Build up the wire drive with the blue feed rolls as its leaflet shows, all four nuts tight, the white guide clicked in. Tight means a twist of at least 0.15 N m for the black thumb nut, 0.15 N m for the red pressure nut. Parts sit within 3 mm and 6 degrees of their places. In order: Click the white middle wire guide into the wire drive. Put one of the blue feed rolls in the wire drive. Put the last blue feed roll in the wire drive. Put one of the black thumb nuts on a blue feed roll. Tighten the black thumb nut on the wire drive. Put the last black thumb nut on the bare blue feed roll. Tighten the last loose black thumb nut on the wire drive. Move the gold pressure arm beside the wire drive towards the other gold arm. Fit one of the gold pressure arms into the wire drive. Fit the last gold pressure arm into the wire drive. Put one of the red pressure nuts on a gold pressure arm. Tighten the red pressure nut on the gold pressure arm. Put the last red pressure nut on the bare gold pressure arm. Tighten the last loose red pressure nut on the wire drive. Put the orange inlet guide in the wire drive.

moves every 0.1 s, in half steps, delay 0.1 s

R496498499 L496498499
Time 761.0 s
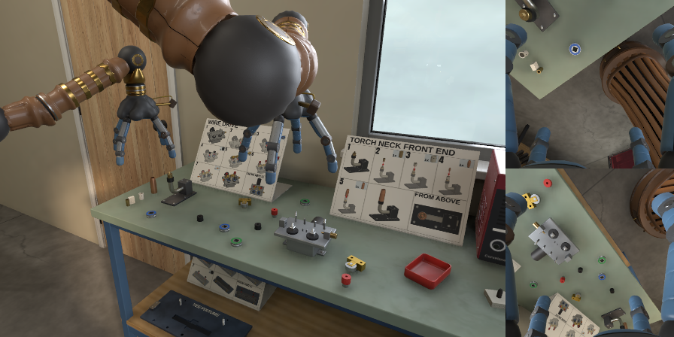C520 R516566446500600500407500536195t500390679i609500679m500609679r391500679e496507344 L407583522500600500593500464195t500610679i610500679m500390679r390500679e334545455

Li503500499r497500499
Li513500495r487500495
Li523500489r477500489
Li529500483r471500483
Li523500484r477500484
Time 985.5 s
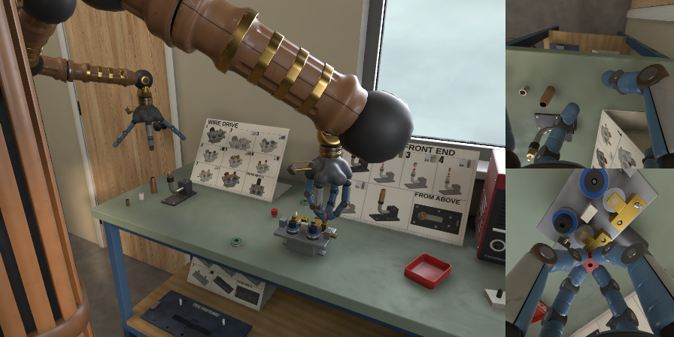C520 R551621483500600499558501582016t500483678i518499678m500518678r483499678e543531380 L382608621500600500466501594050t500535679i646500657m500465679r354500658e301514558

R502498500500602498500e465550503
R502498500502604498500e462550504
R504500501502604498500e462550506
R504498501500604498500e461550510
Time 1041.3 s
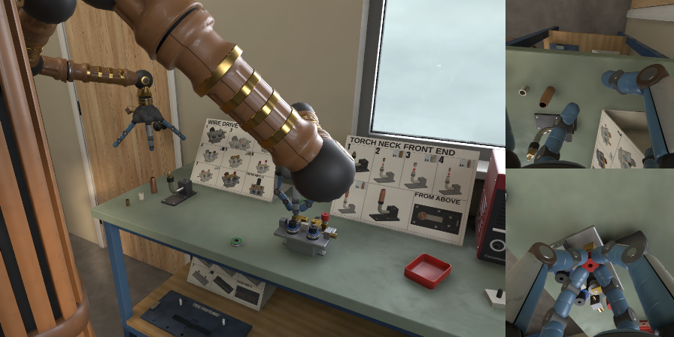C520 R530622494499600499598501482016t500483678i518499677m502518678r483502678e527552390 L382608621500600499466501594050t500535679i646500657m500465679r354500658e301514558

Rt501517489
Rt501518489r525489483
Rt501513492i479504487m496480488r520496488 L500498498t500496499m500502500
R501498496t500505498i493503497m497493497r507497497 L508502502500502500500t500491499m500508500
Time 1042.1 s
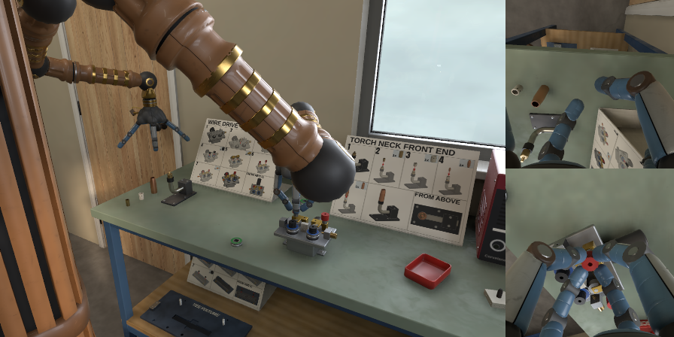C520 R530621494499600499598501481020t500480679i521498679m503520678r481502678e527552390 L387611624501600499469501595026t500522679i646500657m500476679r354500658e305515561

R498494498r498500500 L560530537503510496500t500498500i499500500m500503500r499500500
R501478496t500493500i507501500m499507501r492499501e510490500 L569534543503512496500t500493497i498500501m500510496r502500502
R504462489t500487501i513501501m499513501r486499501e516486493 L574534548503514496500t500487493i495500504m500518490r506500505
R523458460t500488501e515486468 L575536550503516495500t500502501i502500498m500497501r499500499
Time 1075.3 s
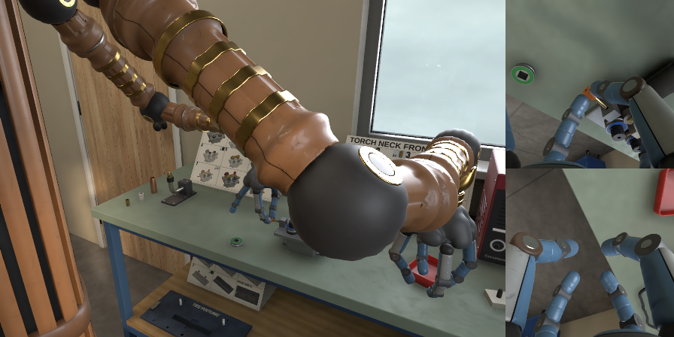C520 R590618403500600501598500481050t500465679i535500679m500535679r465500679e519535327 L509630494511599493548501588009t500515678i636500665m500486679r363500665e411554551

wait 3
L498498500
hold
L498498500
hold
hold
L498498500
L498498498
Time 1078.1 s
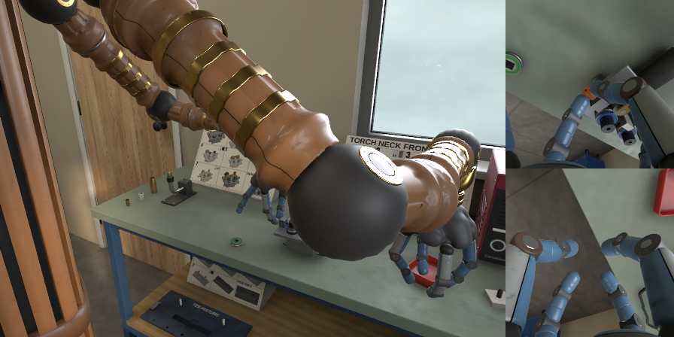C520 R590618403500600501598500481050t500465679i535500679m500535679r465500679e519535327 L515629491511599493548501588009t500515678i636500665m500486679r363500665e417552549

hold
L498498500
hold
hold
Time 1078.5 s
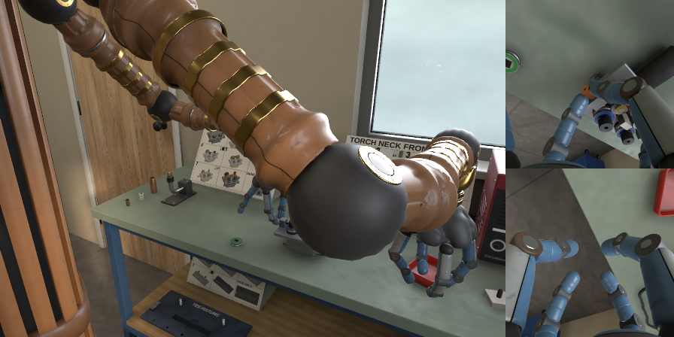C520 R590618404500600501598500481050t500465679i535500679m500535679r465500679e519535327 L516629491511599493548501588009t500515678i636500665m502486679r363500665e418552548

hold
hold
Lm497503498
L498498500500500500500t500499500
Lm499501499
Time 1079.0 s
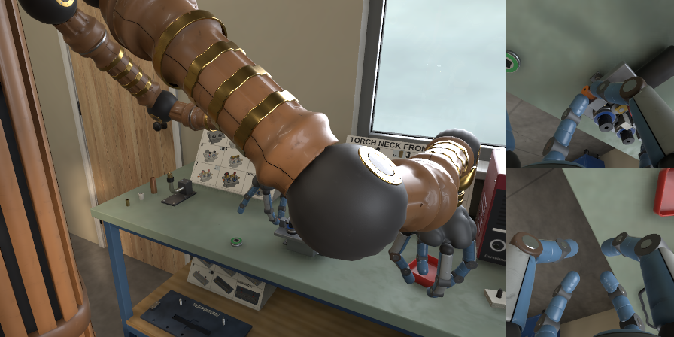C520 R590618403500600501598500481050t500465679i535500679m500535679r465500679e519535327 L516629491511599493548501588009t500515678i636500665m502486679r363500665e418552548

Lt500500499m500499500
Lt500501499
Lt500502500m500498500
Lt500503500m500497500
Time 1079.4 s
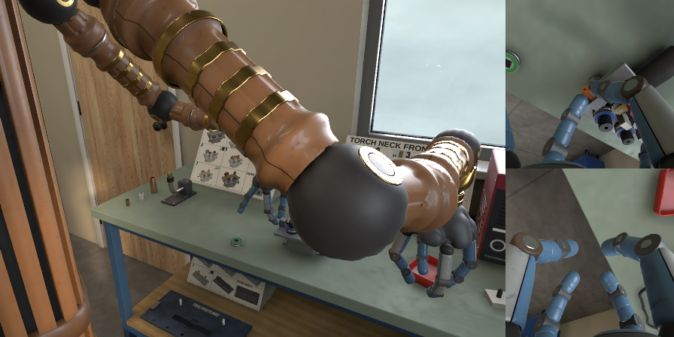C520 R590618403500600501598500481050t500465679i535500679m500535679r465500679e519535327 L516629491511599493548501588011t500516678i636500665m502485679r363500665e418552548

Lt500504500m500495500
Lt500507500i505500497m499493500r496500497
Lt500505500i507500495m498495500r494500495
Lt500501501i506500495r494500495
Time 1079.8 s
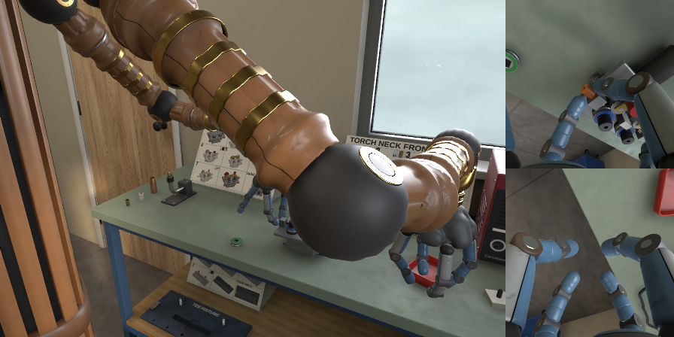C520 R590618403500600501598500481050t500465679i535500679m500535679r465500679e519535327 L516629490511599493548501588023t500522678i640500663m502480678r360500663e418552548

Li504500496r496500496
Li504500496r495500496
hold
L495496503
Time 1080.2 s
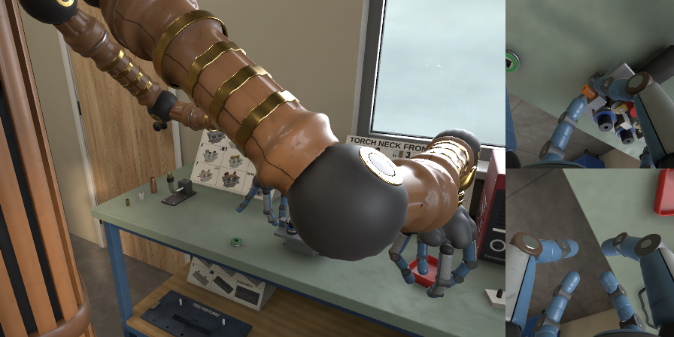C520 R590618403500600501598500481050t500465679i535500679m500535679r465500679e519535327 L516629490511599493548501588024t500521679i642500662m500478679r356500660e418552548

L493492503
L495482503
L498470502t500502500m500499500
L496450501502498502500t500507500m500494500
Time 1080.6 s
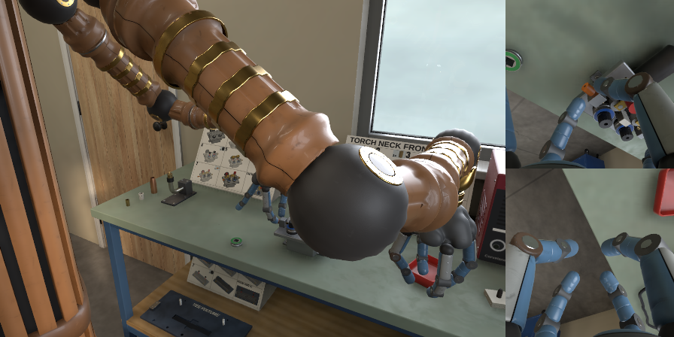C520 R590618403500600501598500481050t500465679i535500679m500535679r465500679e519535327 L516626491511599493548501588024t500521679i642500661m500478679r354500657e418552549

L496430499505500507500t500512500m500488500
L496420499506500511500t500511500
L498418500507500514500
L498434500508500512500
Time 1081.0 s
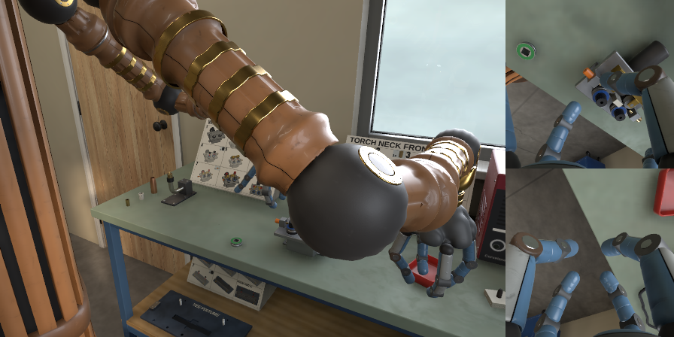C520 R590618403500600501598500481050t500465679i535500679m500535679r465500679e519535327 L515611491506600497547500588046t500533679i642500661m500467678r354500657e423547551

L498454500504500509500
L498476500503500507500
hold
L496498501
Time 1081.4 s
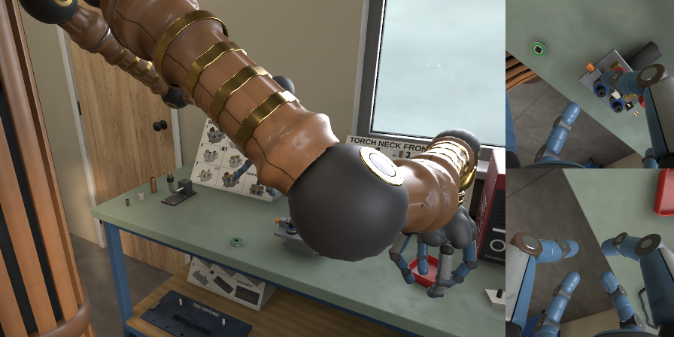C520 R590618403500600501598500481050t500465679i535500679m500535679r465500679e519535327 L515603491500600500547500588049t500535679i642500661m500466679r354500657e430541551

hold
hold
hold
hold
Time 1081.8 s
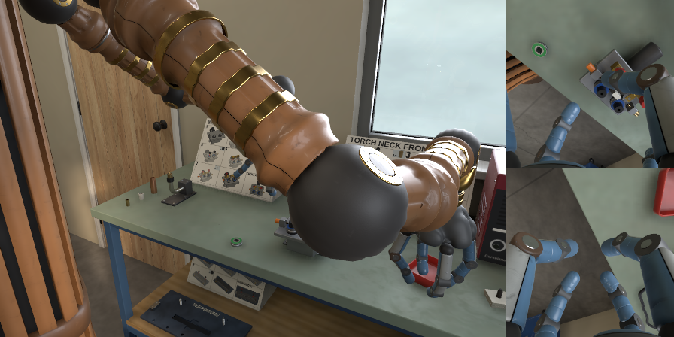C520 R590618403500600501598500481050t500465679i535500679m500535679r465500679e519535327 L515603491499600500547500588049t500535679i642500661m500466679r354500657e430541551

hold
hold
hold
hold
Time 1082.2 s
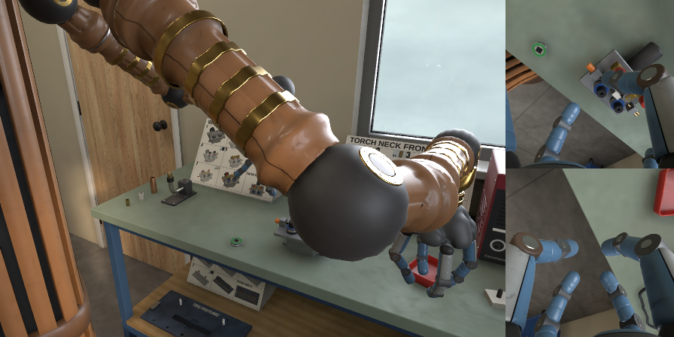C520 R590618403500600501598500481050t500465679i535500679m500535679r465500679e519535327 L515603491499600500547500588049t500535679i642500661m500466679r354500657e430541551

done
